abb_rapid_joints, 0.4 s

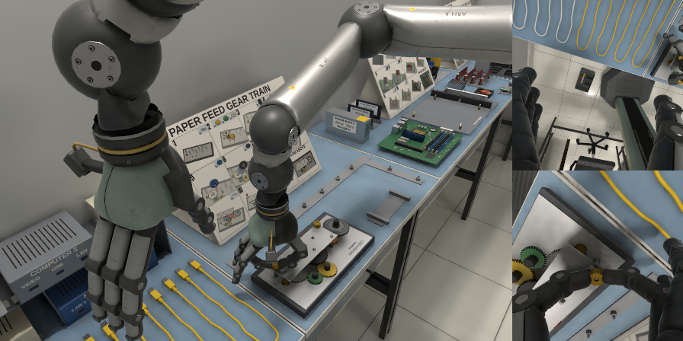R joints 93 -4 -111 82 -70 6 146, 482 80 852, -1 0 -100, 86 50 0, 9, tips 0 -15 129, 23 78 145, 0 11 130, -23 78 145. L joints -19 145 19 114 -55 41 -124, 474 341 1120, 0 0 -100, 0 -100 0, 126, tips 0 76 145, 23 -74 147, 0 -74 147, -23 -74 147. Torso joints 736. Base. Camera 233 533 1426, 44 -71 -55, -87 -49 -5
T_ROB_R: MoveAbsJ [92.9,-4.0,-110.6,82.0,-69.6,5.9,146.3], vmax, fine, tool0;
T_ROB_R: g_MoveTo 8.6;
T_ROB_R: Set_thumb [0.0,-15.1,128.5];
T_ROB_R: Set_index [23.0,78.0,144.8];
T_ROB_R: Set_middle [0.0,11.2,129.8];
T_ROB_R: Set_ring [-23.0,78.3,144.5];
T_ROB_L: MoveAbsJ [-19.0,144.6,18.5,113.6,-55.2,40.7,-124.3], vmax, fine, tool0;
T_ROB_L: g_MoveTo 126.1;
T_ROB_L: Set_thumb [0.0,75.7,144.9];
T_ROB_L: Set_index [23.0,-74.1,146.5];
T_ROB_L: Set_middle [0.0,-74.1,146.5];
T_ROB_L: Set_ring [-23.0,-74.1,146.5];
Set_torso [736.0];
Set_base [0.0,0.0,0.0];

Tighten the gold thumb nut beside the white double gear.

T_ROB_R: MoveAbsJ [92.6,-3.9,-110.2,81.7,-70.1,5.7,148.2], vmax, fine, tool0;
T_ROB_R: g_MoveTo 0.0;
T_ROB_R: Set_thumb [0.0,-2.1,119.6];
T_ROB_R: Set_index [23.0,77.6,144.9];
T_ROB_R: Set_middle [0.0,-7.5,117.4];
T_ROB_R: Set_ring [-23.0,77.3,145.5];
